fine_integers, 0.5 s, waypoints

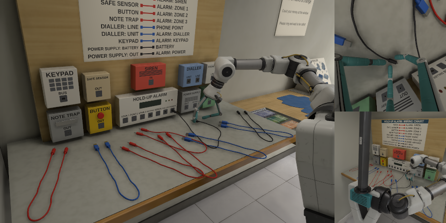R 642 -123 12, 29 18 -94, 81 48 34, 29, tips 0 -19 167, 19 11 200, -19 11 199. Base. Camera -26 717 495, 67 -63 -39, -67 -74 5
64224,-12300,1222,14521,25535,4520,2899,0,-1895,16730,1925,1074,19954,-1881,1080,19928,0,0,0

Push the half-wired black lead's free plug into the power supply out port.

64264,-12339,1017,14539,25525,4537,2152,0,-1864,16748,1425,774,20054,-1381,780,20028,-4,-1,0
